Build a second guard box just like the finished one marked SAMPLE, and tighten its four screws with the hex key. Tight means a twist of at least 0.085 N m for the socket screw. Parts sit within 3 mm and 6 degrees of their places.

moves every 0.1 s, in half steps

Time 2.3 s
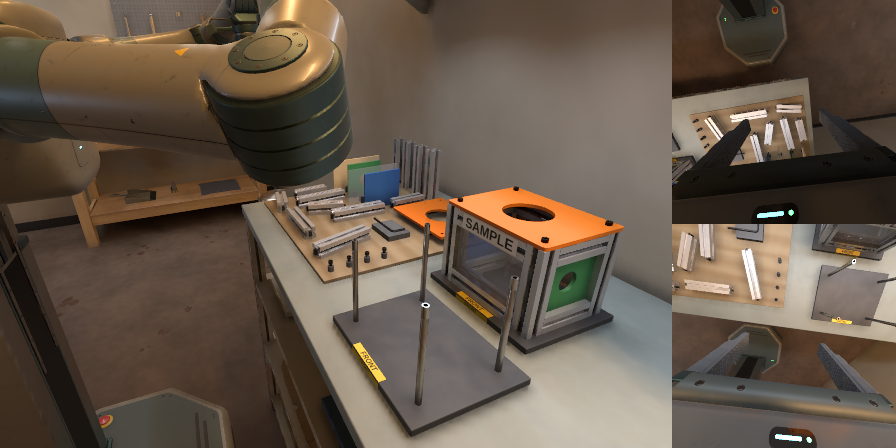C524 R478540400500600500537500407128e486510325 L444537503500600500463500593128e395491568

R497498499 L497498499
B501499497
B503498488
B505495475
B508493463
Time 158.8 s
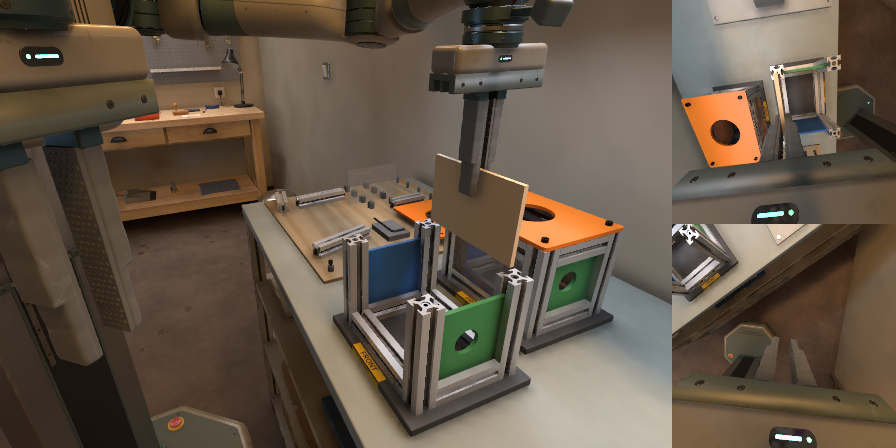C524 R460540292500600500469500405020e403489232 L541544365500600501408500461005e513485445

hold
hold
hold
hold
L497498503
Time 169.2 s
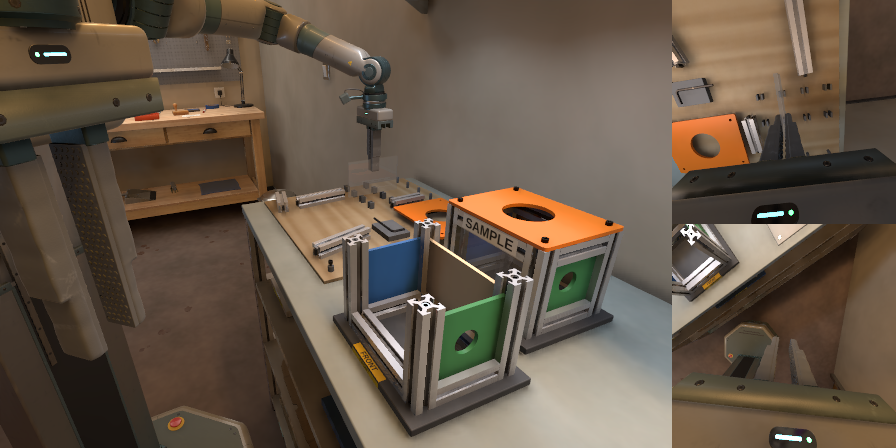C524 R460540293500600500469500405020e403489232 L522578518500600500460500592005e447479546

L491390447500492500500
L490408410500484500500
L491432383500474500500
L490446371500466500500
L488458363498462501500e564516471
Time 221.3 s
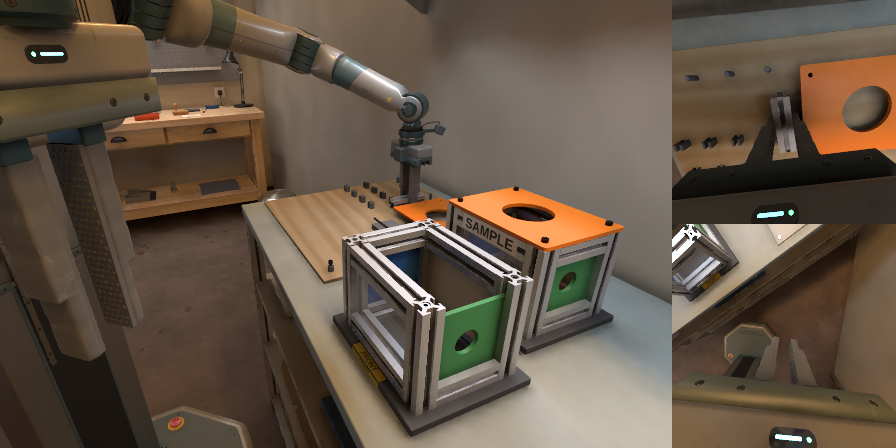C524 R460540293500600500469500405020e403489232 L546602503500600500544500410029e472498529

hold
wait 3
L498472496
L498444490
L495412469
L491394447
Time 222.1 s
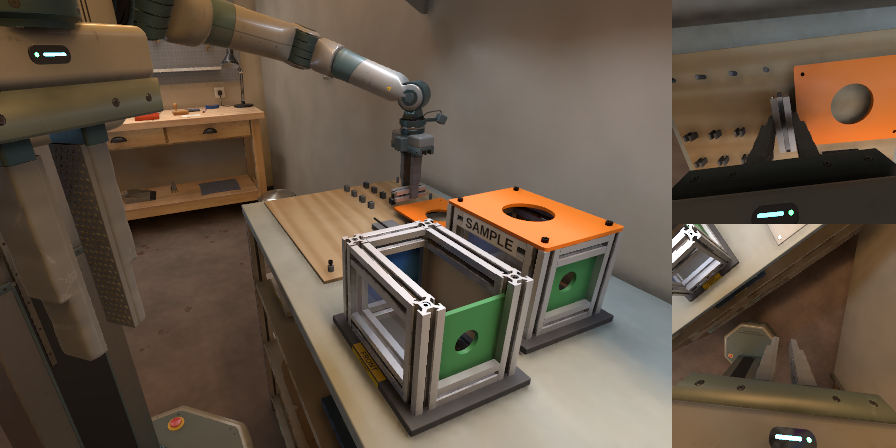C524 R460540293500600500469500405020e403489232 L546592500500600500544500410029e471495530

L491392423
L490400406e519474489
L493414391
L491424379500502500500
L490434371
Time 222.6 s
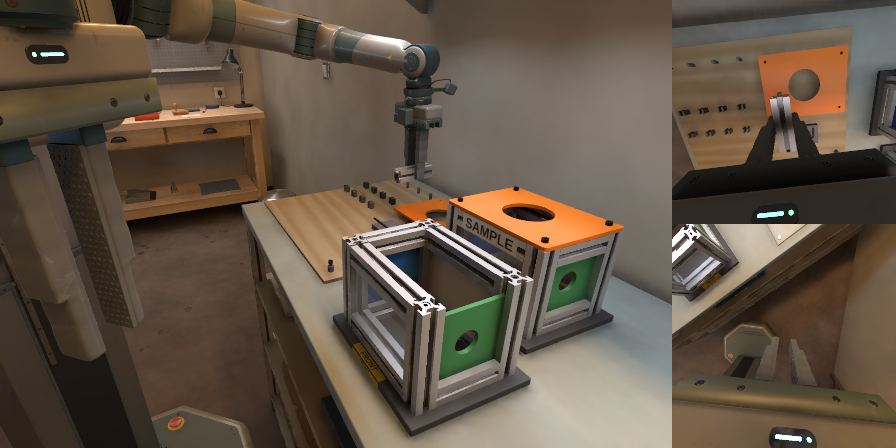C524 R460540293500600500469500405020e403489232 L544572478501600501543500410029e475490528

L489440369498502501500
L488448367
L486454368
L488458367500502500500e564504427
L488462367e567498419
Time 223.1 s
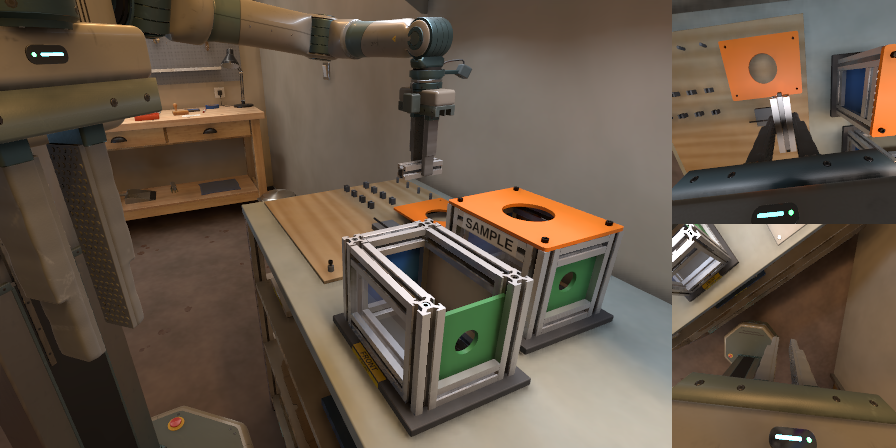C524 R460540293500600500469500405020e403489232 L542562449501600500543500410029e487491516

L490466366e567502410
L488470367e562506408
L488474367498502501500e559506403
L491478368
L493482367
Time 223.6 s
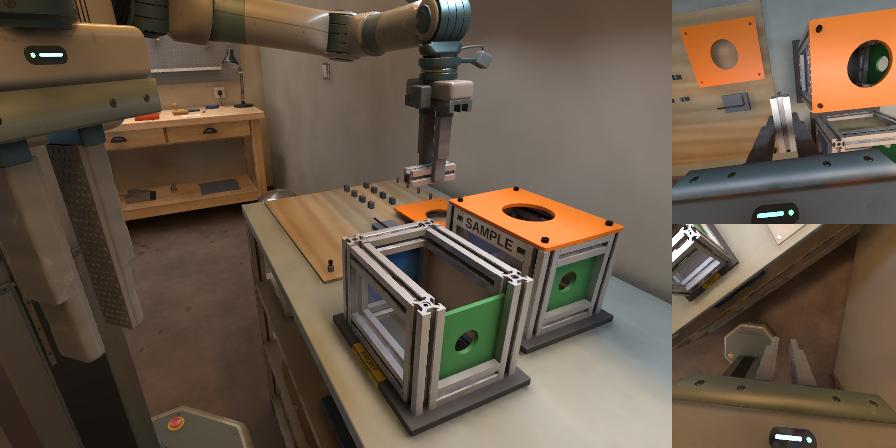C524 R460540293500600500469500405020e403489232 L541556419500600500542500409029e500492497

L495486366
L494486365
L492486365499502498500
L490488366
L488490367
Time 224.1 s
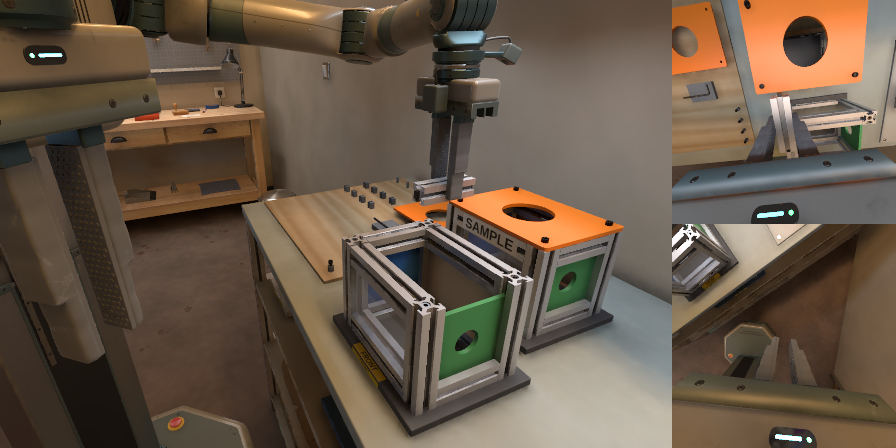C524 R460540293500600500469500405020e403489232 L540554389500600500541500409029e509493471

L487492365
L489494364
L489498364
L491504364499502498500
L489512364
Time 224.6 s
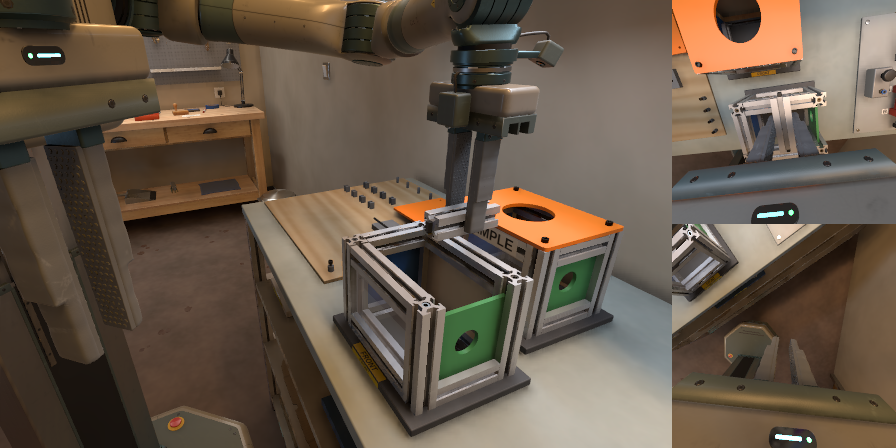C524 R460540292500600500469500405020e403489232 L538554358500600500540500408029e512493442

L489520369
L489528393
L491530423
L494522459497500499500
hold
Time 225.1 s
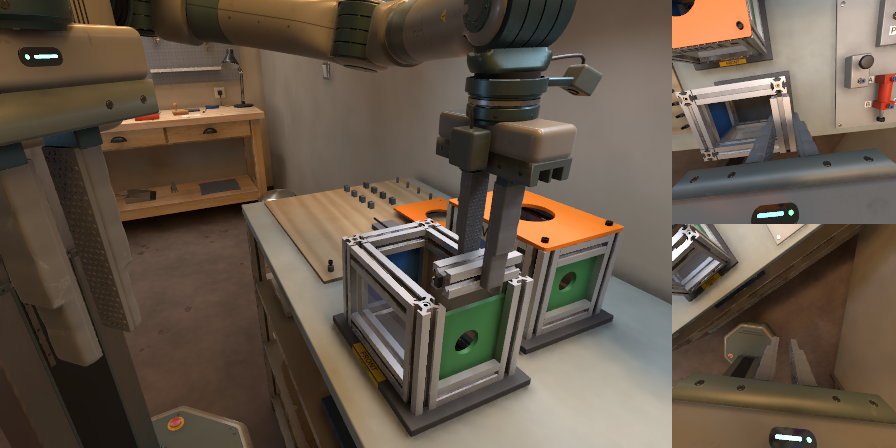C524 R460540292500600500469500405020e403489232 L536560338500600500540500408029e509494420

hold
hold
hold
hold
hold
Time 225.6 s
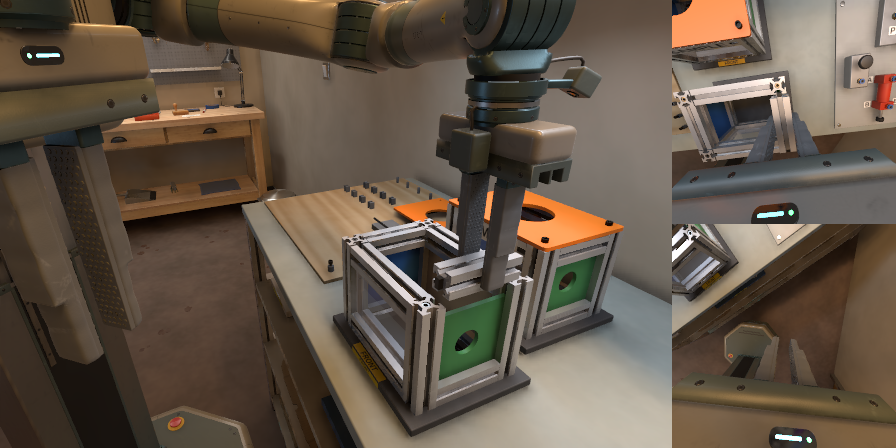C524 R460540292500600500469500405020e403489232 L536560338500600500540500408029e508494420

hold
L499498507
hold
hold
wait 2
L497500503
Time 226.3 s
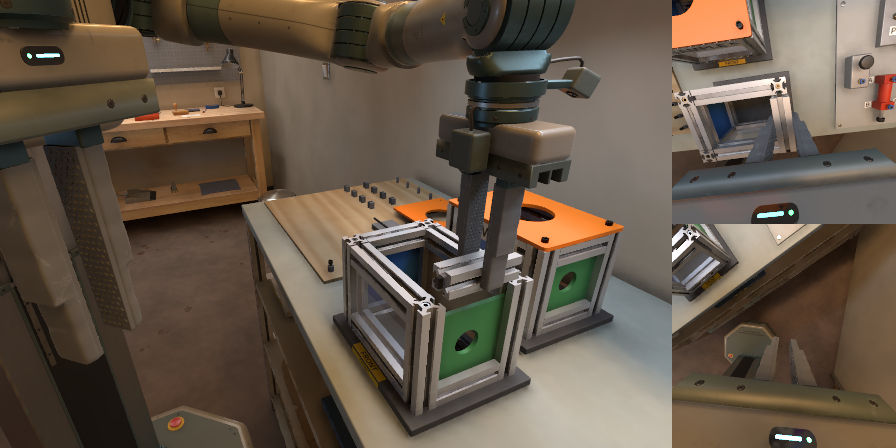C524 R460540292500600500469500405020e403489232 L536560339500600500540500408029e509494420

L495504504
L496508506
L496510506
L498510505
L497510503
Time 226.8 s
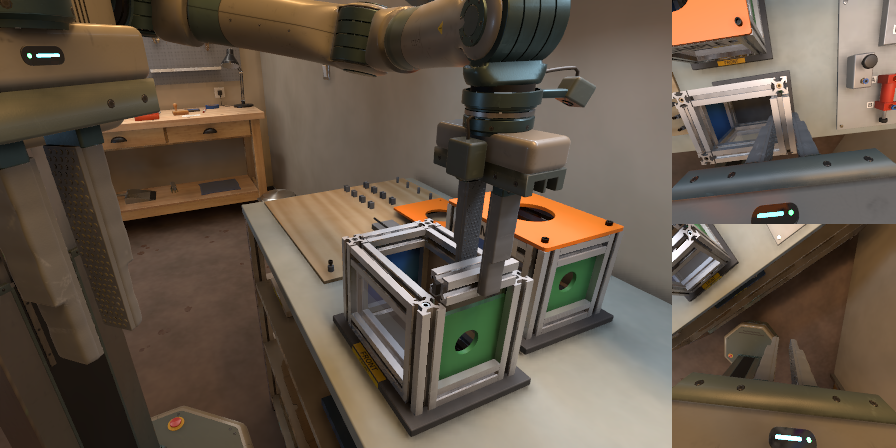C524 R460540292500600500469500405020e403489232 L536563339500600500540500408029e508496420

L497510503
L497512503
L497512503
L497510503
L497510503
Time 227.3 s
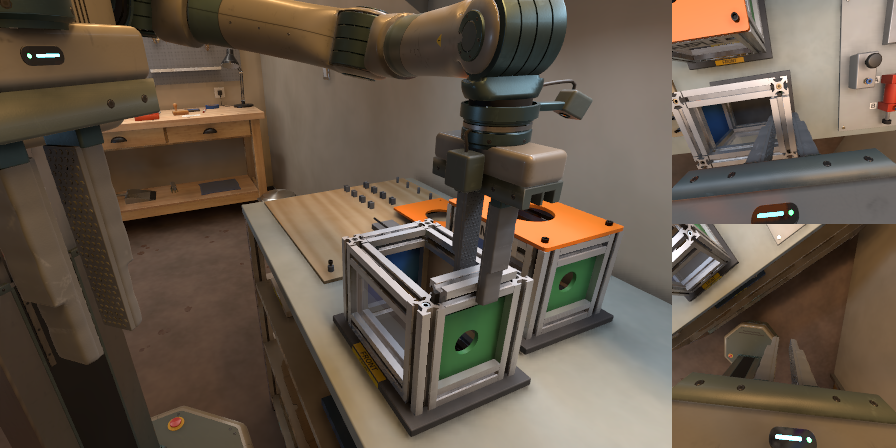C524 R460540292500600500469500405020e403489232 L536566339500600500540500408029e508497420

L497510503
L497510503
L497510503
L497510503
L499512503
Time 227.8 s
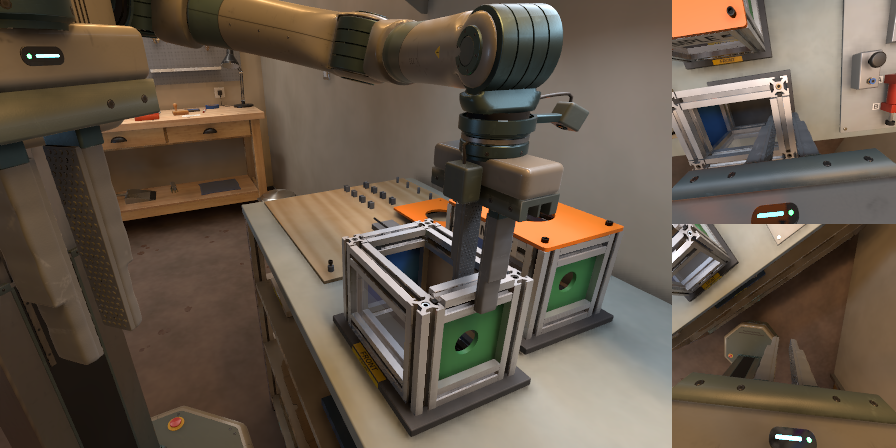C524 R460540292500600500469500405020e403489232 L536568339500600500540500408029e508499420

L499510503
L499510503
L497510503
L497510503
L497508503
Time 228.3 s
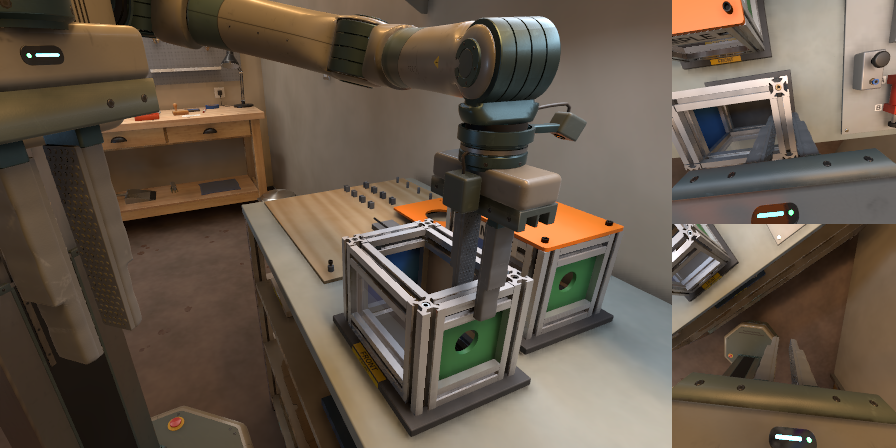C524 R460540292500600500469500405020e403489232 L536571339500600500540500408029e507500420

L497498503
hold
hold
hold
hold
hold
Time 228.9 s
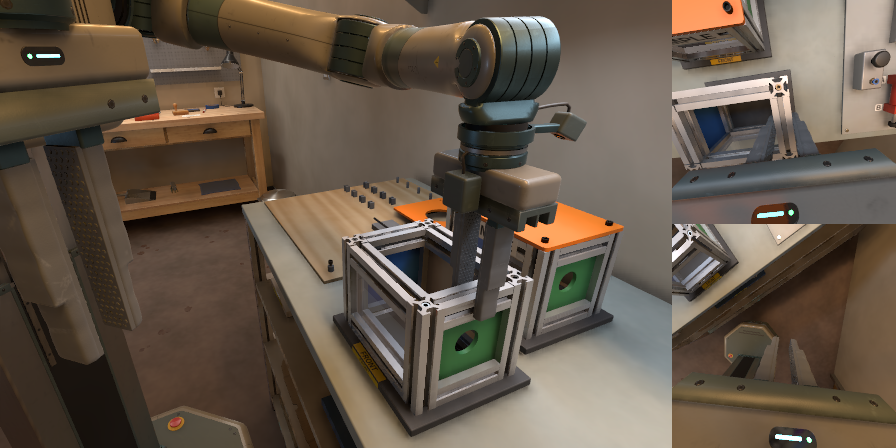C524 R460540292500600500469500405020e403489232 L536571339500600500540500408029e507500420

L497496503500500500515
L497490503
L499470503
L500444504
L499412507
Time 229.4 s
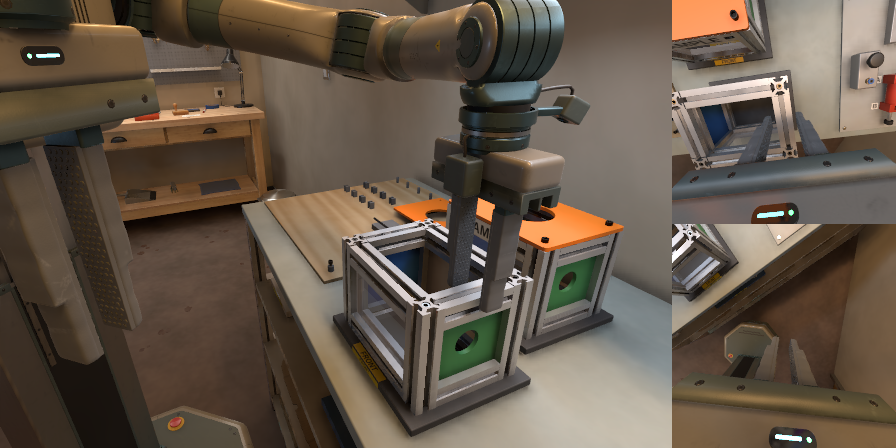C524 R460540292500600500469500405020e403489232 L536565339500600500540500408044e508498421

L498392516500502500500
L501402550500508500500
L506428587501516502512
L511462616501528502500
L512484628501538502500
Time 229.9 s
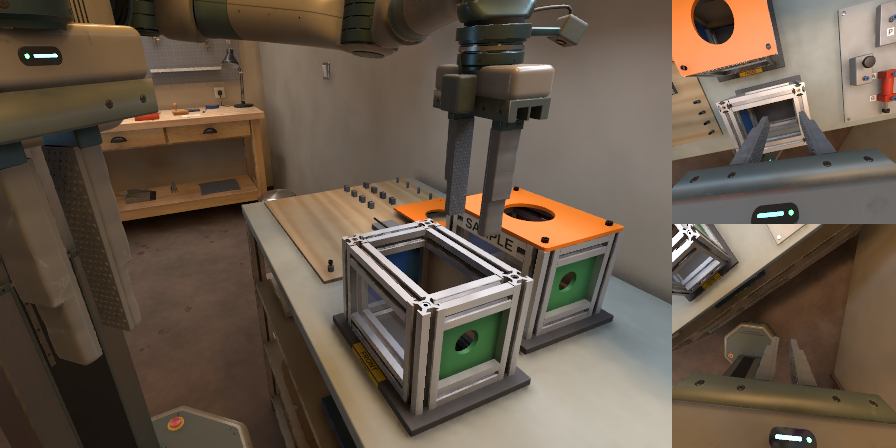C524 R460540292500600500469500405020e403489232 L537549351501600500532500405056e512489433

L511498631501542502500
L508506630501544502500
L507512628501544502500
L507518626501546502500
L508520626500546500500
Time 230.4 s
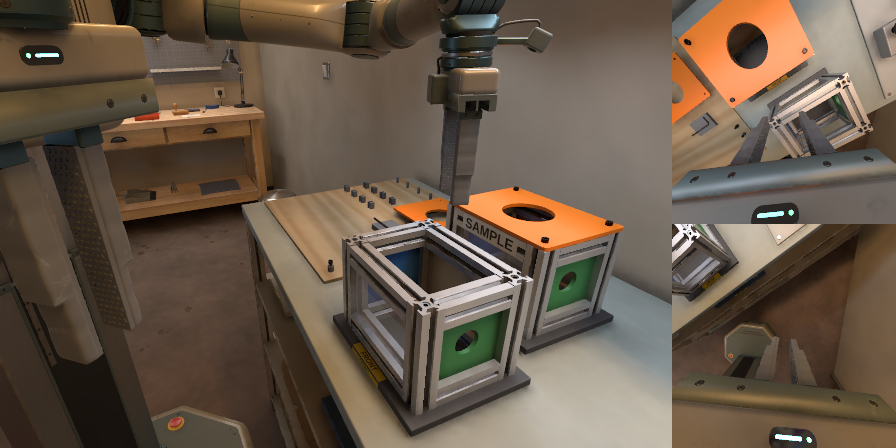C524 R460540292500600500469500405020e403489232 L539550380500600500498500400056e512490460

L510522625500544500500
L510522625500544500500
L508526624501544502500
L508528619501544502500
L506532616501544502500
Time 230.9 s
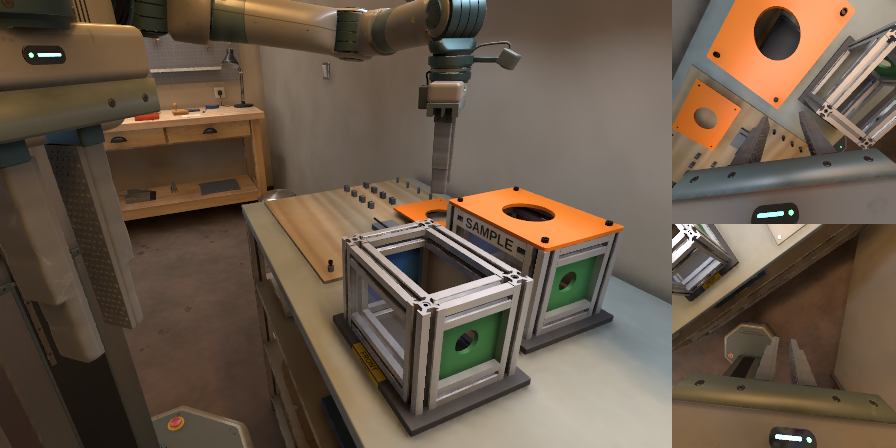C524 R460540293500600500469500405020e403489232 L542557409500600500461500408056e506491484

L506532616500544500500
L507532618500544500500
L510532619502546499500
L511536618502546499500
L511540616500544500500
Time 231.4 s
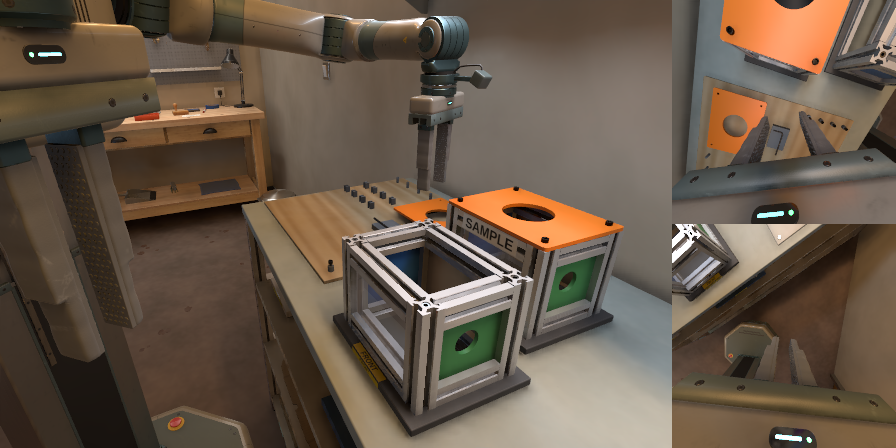C524 R460540293500600500469500405020e403489232 L544565435500600500432500427056e496493503

L510544614500544500500
L509550612500544500500
L510556610500544500500
L509564603500540500500e465506540
L510570594502534499500e472506530
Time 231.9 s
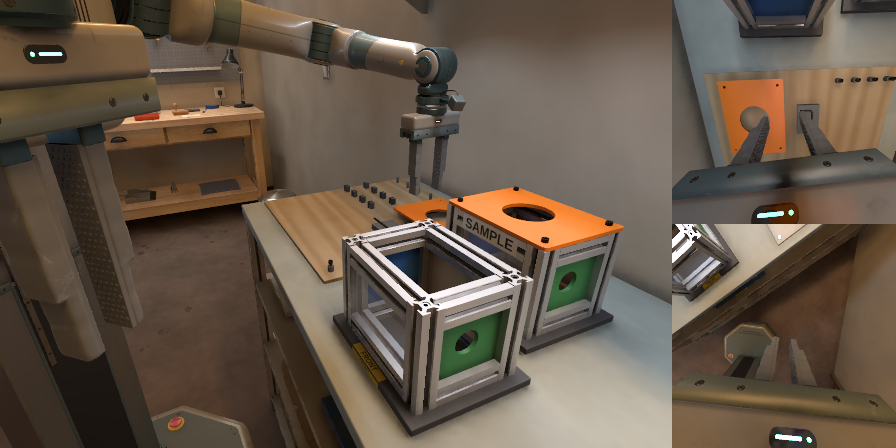C524 R460540293500600500469500405020e403489232 L547577459499600500412499453056e486494516

L505570570501524497500
L504562547
L501540522
L499518507
hold
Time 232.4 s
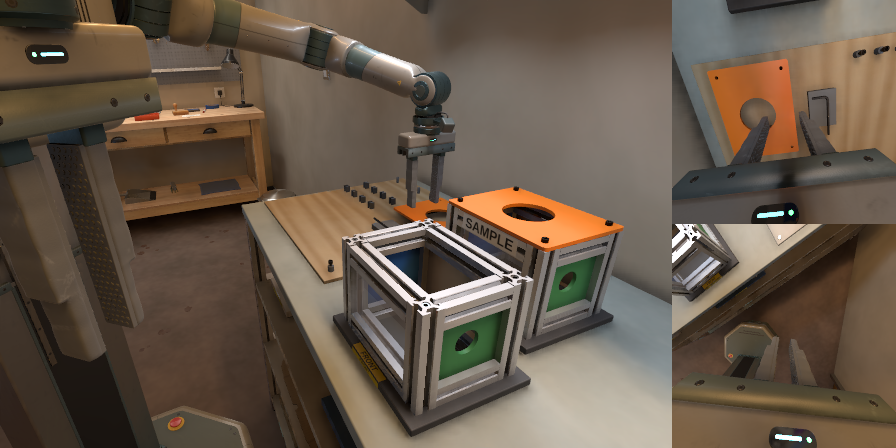C524 R460540293500600500469500405020e403489232 L548588468500600500408500460056e484496519

L497498499500500500500
hold
hold
L498518496
L498538496
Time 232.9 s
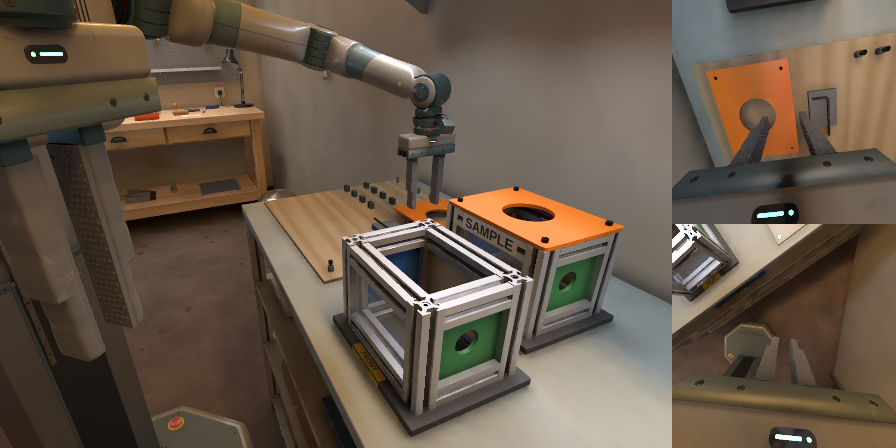C524 R460540293500600500469500405020e403489232 L548589468500600500409500460056e484497518

L497552497500502500500
L497550499
L498540501
L498526501
L498512501
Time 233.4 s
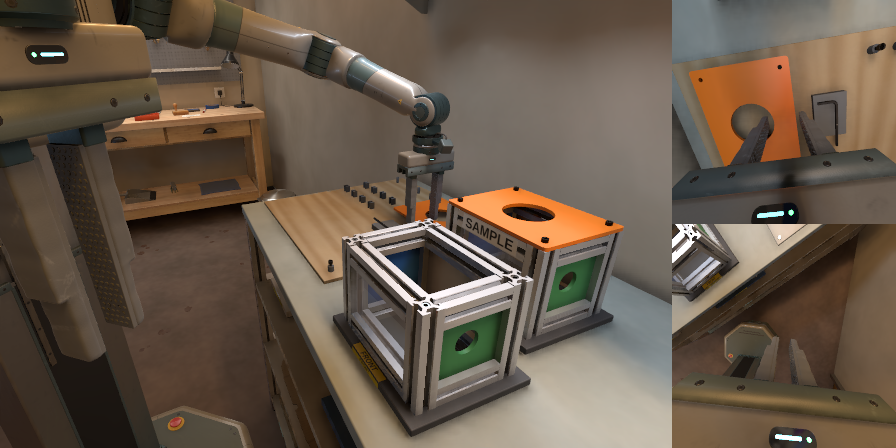C524 R460540293500600500469500405020e403489232 L548599467500600500408500460056e484501516

L497504499
hold
L497498499500500500472
hold
hold
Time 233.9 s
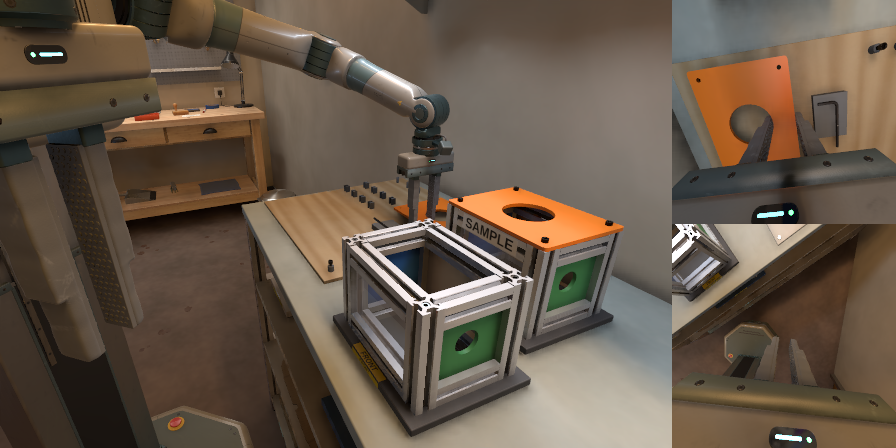C524 R460540293500600500469500405020e403489232 L548600467500600500408500460041e485502516

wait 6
L497498499
hold
hold
L497472499
L497442497
L500402496
L499380492
L493370475
